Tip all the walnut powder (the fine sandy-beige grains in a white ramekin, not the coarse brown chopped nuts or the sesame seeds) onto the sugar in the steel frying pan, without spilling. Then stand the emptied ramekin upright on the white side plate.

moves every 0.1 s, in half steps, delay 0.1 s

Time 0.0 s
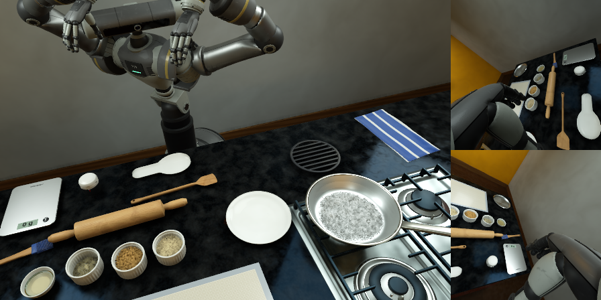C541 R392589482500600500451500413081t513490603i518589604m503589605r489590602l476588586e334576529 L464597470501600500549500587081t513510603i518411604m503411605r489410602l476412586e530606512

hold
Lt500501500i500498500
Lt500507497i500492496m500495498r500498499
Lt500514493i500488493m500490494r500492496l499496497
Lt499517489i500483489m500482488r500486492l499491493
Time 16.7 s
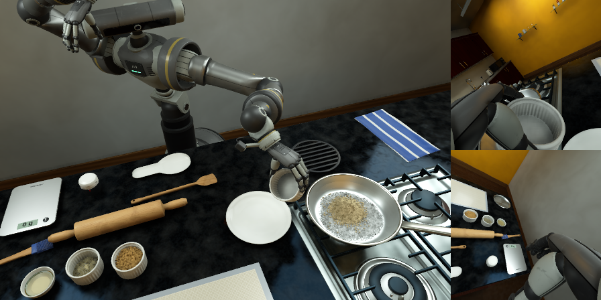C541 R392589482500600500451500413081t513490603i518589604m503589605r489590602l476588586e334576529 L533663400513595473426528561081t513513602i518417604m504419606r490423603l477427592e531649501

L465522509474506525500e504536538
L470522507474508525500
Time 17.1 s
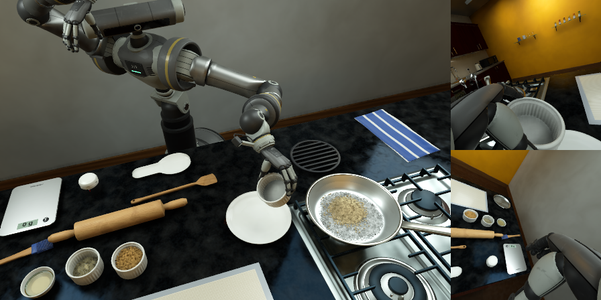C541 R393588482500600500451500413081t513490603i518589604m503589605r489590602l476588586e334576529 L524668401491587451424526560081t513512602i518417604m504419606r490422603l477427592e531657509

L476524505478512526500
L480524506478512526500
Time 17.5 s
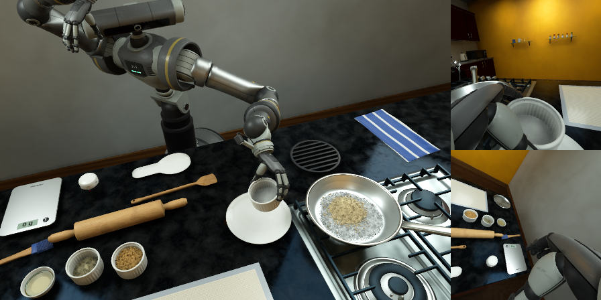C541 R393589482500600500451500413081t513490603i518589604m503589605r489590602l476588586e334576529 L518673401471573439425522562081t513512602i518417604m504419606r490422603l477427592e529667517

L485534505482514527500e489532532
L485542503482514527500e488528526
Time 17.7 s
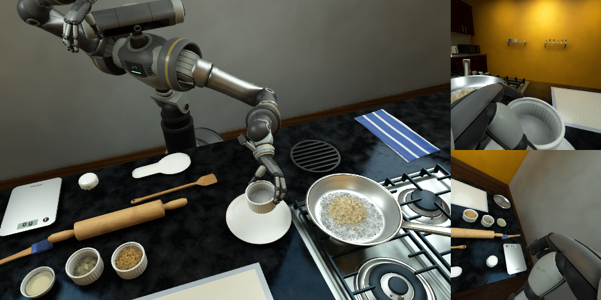C541 R392589482500600500451500413081t513490603i518589604m503589605r489590602l476588586e334576528 L516676402463568436426520564081t513512602i518417604m504419606r490422603l477427592e528671521

L487554505488510518500
L489560504494506507500
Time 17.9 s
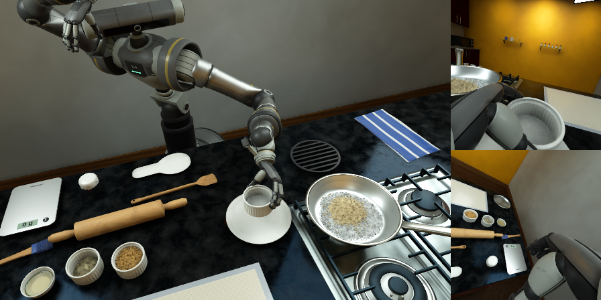C541 R393588482500600500451500413081t513490603i518589604m503589605r489590602l476588586e334576528 L514681402451557434428517567081t512512602i518417604m504419606r490422603l477427592e527674524

L494548501
L498530500500500502500
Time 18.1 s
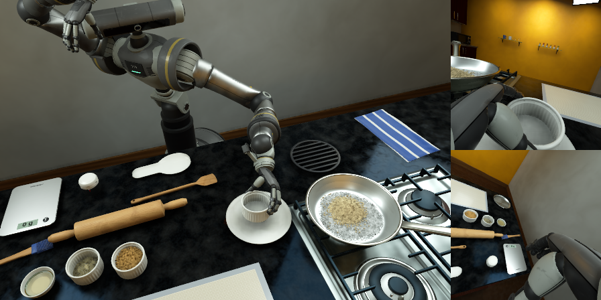C541 R392589482500600500451500413081t513490603i518589604m503589605r489590602l476588586e334576528 L513688402449555434429517568081t512512602i518417604m504419606r490422603l477427592e525677525

L500514500
hold
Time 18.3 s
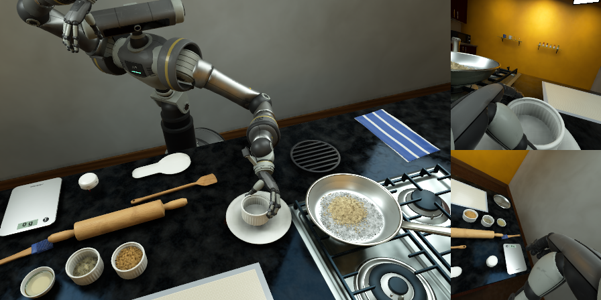C541 R393589482500600500451500413081t513490603i518589604m503589605r489590602l476588586e334576528 L512691402449555434429516568081t512512602i518417604m504419606r490422603l477427592e524679526

hold
Lt499478503m500523497
hold
L500502500
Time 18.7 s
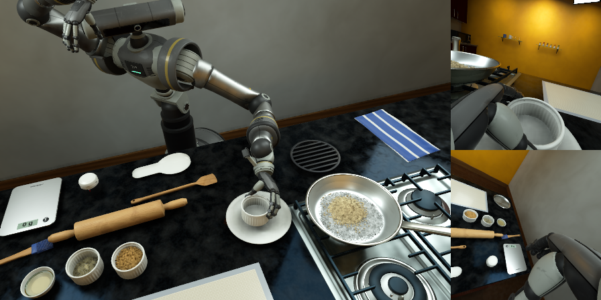C541 R392589482500600500451500413081t513490603i518589604m503589605r489590602l476588586e334576528 L512691402449555434429516568081t513512602i518417604m503419606r490422603l477427592e524679525

L500508500
L500512500
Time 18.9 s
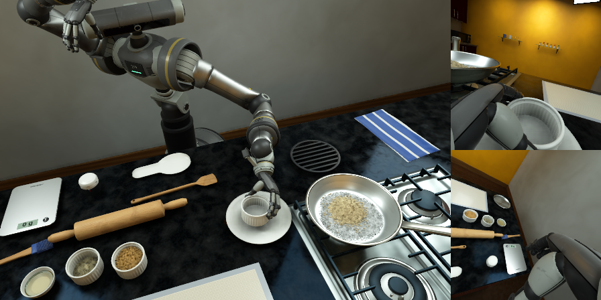C541 R392589482500600500451500413081t513490603i518589604m503589605r489590602l476588586e334576528 L512691402449555434429516568081t513512602i518417604m503419606r490422603l477427592e524679525

L500512502
L502510502
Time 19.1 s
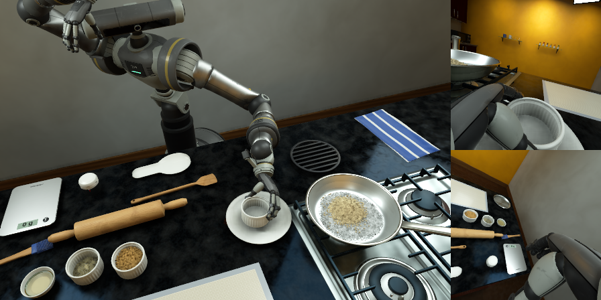C541 R392589482500600500451500413081t513490603i518589604m503589605r489590602l476588586e334576528 L512693402449555434429516568081t513512602i518417604m503419606r490422603l477427592e524680525

L502510500
L500510500
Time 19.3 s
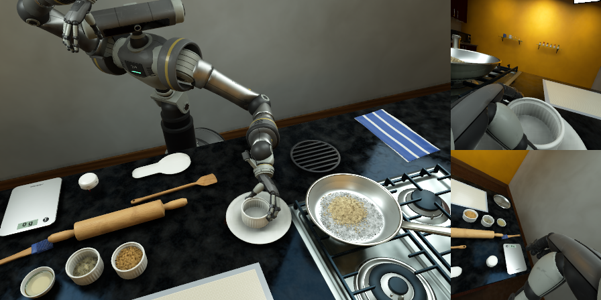C541 R392589482500600500451500413081t513490603i518589604m503589605r489590602l476588586e334576528 L512694402449555434429516568081t513512602i518417604m503419606r490422603l477427592e523680526

L500512500
L500498500
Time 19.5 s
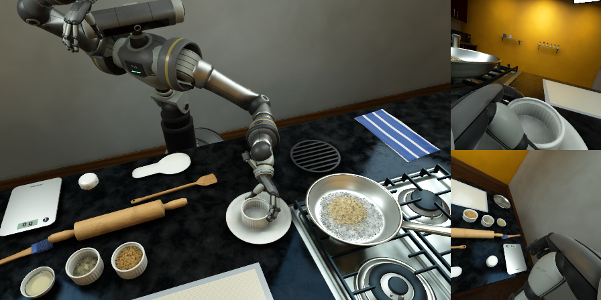C541 R392588482500600500451500413081t513490603i518589604m503589605r489590602l476588586e334576528 L512694402449555434429516568081t515512602i518417604m503419606r490422603l477427592e523681526

hold
hold
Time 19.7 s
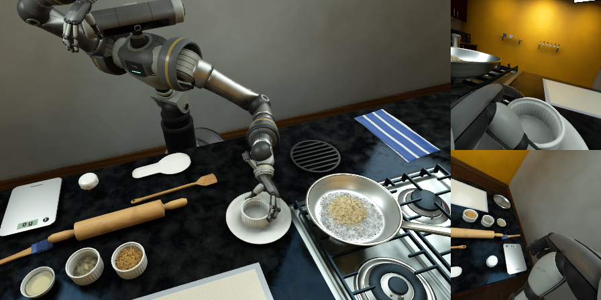C541 R392589482500600500451500413081t513490603i518589604m503589605r489590602l476588586e334576528 L512694402449555434429516568081t515512602i518417604m503419606r490423603l477427592e523680525

hold
hold
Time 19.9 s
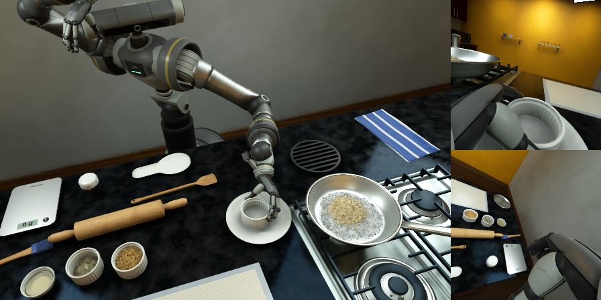C541 R392589482500600500451500413081t513490603i518589604m503589605r489590602l476588586e334576528 L512694402449555434429516568081t515512602i518417604m503419606r490423603l477427592e523680526

Lt496478503
L500500500t497488503i500515502m500513500
L500502502t500499500i500501500m500501500r500501500
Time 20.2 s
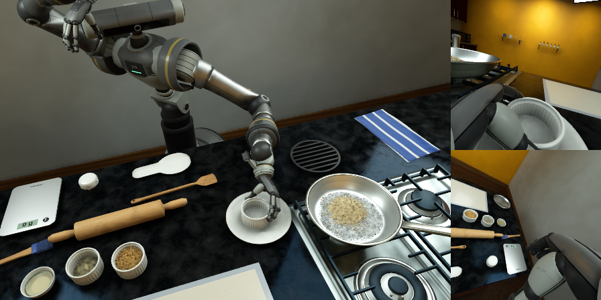C541 R393588482500600500451500413081t513490603i518589604m503589605r489590602l476588586e334576528 L512694402449555434429516568081t514512602i518417604m503419606r490423603l477427592e523681526

L500504502t500500499i500499500m500499500r500499500l500499500
Lt500500499
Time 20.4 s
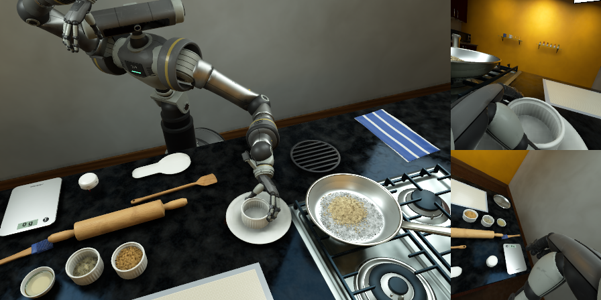C541 R392589482500600500451500413081t513490603i518589604m503589605r489590602l476588586e334576528 L512694402449555434429516568081t514513602i518416604m503419606r490422603l477427592e523681526

L504494501t499501499m500499500r500498500l501500500
L507480506t500501499i500500501l500499500
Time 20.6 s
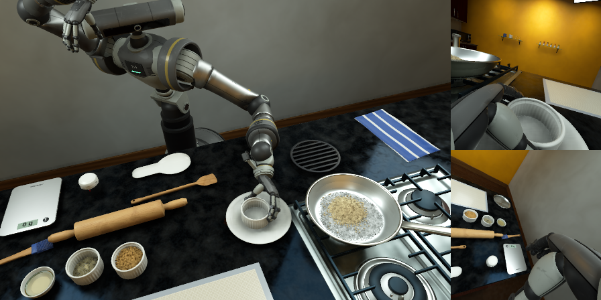C541 R393589482500600500451500413081t513490603i518589604m503589605r489590602l476588586e334576528 L512695402449555434429516568081t515514601i518414604m503417606r489422603l477426592e523681526

L513464515t500504498i500497500m500496500r500495500l500496499
L521454525t500508495i500491497m500488496r500488499l499490496
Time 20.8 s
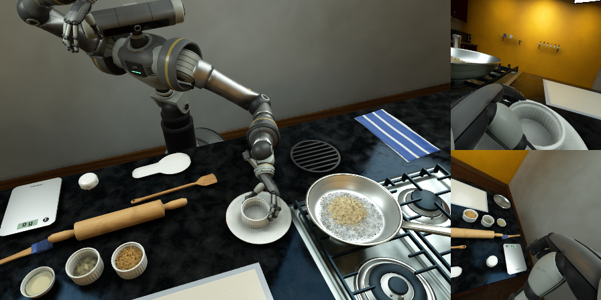C541 R392589482500600500451500413081t513490603i518589604m503589605r489590602l476588586e334576528 L513693403449555434429516568081t515515600i518414604m503417606r489421603l478426592e524680526

L525446532t499511494i500487493m500485494r500485496l499486494
L530442538t495512492i500488493m500484491r500480491l499482489
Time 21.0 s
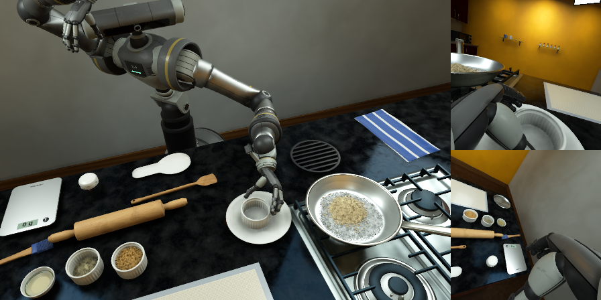C541 R392588482500600500451500413081t513490603i518589604m503589605r489590602l476588586e334576528 L515688405449555434429516568081t515518599i518411604m503413606r489416603l477422591e526677529

L536444541t498509493i500489492r500487492l499481487
Re500500500 L537444543t499504496i500493495m500492495r500492495e521452544
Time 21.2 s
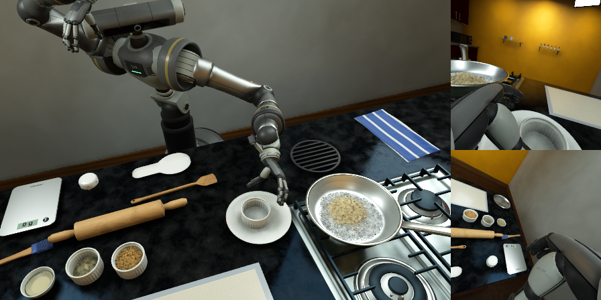C541 R392589482500600500451500413081t513490603i518589604m503589605r489590602l476588586e334576528 L518683408449555434429516568081t514523596i518404600m503405602r489408601l477417588e528673533

L534452540r500495497
L528464531t501499501
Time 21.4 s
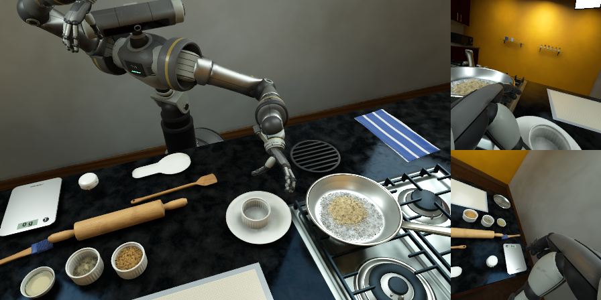C541 R392589482500600500451500413081t513490603i518589604m503589605r489590602l476588586e334576528 L523675414449555434429516568081t512530591i518397595m503397597r489398594l477403579e530668538

L518478518t500498502l499497497
L508490508t500498502r500499499
